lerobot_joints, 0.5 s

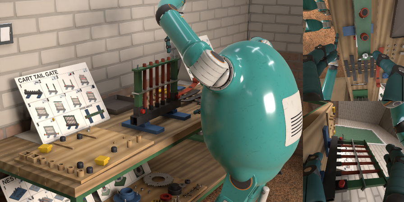R joints 69 81 -124 117 45 70 -10, 287 -174 962, 23 95 21, -24 -16 96, 126, tips 0 -75 146, 12 74 147, -12 74 147. L joints 133 13 -85 53 -55 96 61, 412 -149 1177, 0 1 -100, 99 -14 0, 79, tips 0 49 146, 12 -46 147, -12 -47 147. Torso joints 481. Base. Camera -721 1568 1523, 58 -77 -28, -80 -60 -1
{"right_j1.pos": 69.5, "right_j2.pos": 80.7, "right_j3.pos": -124.1, "right_j4.pos": 116.6, "right_j5.pos": 45.0, "right_j6.pos": 70.3, "right_j7.pos": -10.4, "right_grip.pos": 100, "right_thumb_x.pos": 0.0, "right_thumb_y.pos": -75.0, "right_thumb_z.pos": 145.6, "right_index_x.pos": 11.5, "right_index_y.pos": 73.7, "right_index_z.pos": 146.7, "right_middle_x.pos": -11.5, "right_middle_y.pos": 73.7, "right_middle_z.pos": 146.7, "left_j1.pos": 133.2, "left_j2.pos": 12.8, "left_j3.pos": -85.0, "left_j4.pos": 53.5, "left_j5.pos": -55.2, "left_j6.pos": 95.8, "left_j7.pos": 61.1, "left_grip.pos": 63, "left_thumb_x.pos": 0.0, "left_thumb_y.pos": 49.2, "left_thumb_z.pos": 145.8, "left_index_x.pos": 11.5, "left_index_y.pos": -46.4, "left_index_z.pos": 147.0, "left_middle_x.pos": -11.5, "left_middle_y.pos": -47.0, "left_middle_z.pos": 146.8, "t1.pos": 481.4, "forward.pos": 0.0, "left.pos": 0.0, "turn_left.pos": 0.0}

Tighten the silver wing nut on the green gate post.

{"right_j1.pos": 69.5, "right_j2.pos": 80.7, "right_j3.pos": -124.1, "right_j4.pos": 116.6, "right_j5.pos": 45.0, "right_j6.pos": 70.2, "right_j7.pos": -10.5, "right_grip.pos": 100, "right_thumb_x.pos": 0.0, "right_thumb_y.pos": -74.9, "right_thumb_z.pos": 145.6, "right_index_x.pos": 11.5, "right_index_y.pos": 73.6, "right_index_z.pos": 146.8, "right_middle_x.pos": -11.5, "right_middle_y.pos": 73.6, "right_middle_z.pos": 146.8, "left_j1.pos": 135.1, "left_j2.pos": 10.4, "left_j3.pos": -88.6, "left_j4.pos": 47.5, "left_j5.pos": -51.8, "left_j6.pos": 96.2, "left_j7.pos": 87.7, "left_grip.pos": 48, "left_thumb_x.pos": 0.0, "left_thumb_y.pos": 36.8, "left_thumb_z.pos": 145.8, "left_index_x.pos": 11.5, "left_index_y.pos": -37.7, "left_index_z.pos": 147.0, "left_middle_x.pos": -11.5, "left_middle_y.pos": -37.5, "left_middle_z.pos": 146.8, "t1.pos": 481.4, "forward.pos": -0.1, "left.pos": 0.0, "turn_left.pos": 0.0}
